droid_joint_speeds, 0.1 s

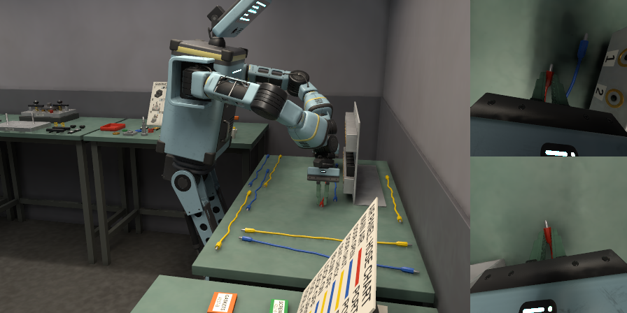R joints 96 33 -121 84 -103 72 -31, 483 -302 15, -1 -34 -94, -100 3 0, 13. L joints 95 9 -122 72 -95 76 -24, 487 133 15, 1 35 -94, 100 -3 0, 12. Torso joints 503. Base. Camera 494 -1781 577, -21 94 -26, 98 21 -1

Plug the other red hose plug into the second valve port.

[0.18, 0.10, 0.00, 0.34, -0.03, 0.12, 0.05, 1.00, 0.16, 0.07, 0.03, 0.30, 0.02, 0.09, 0.07, 1.00, 0.001, 0.000, 0.000, 0.00]
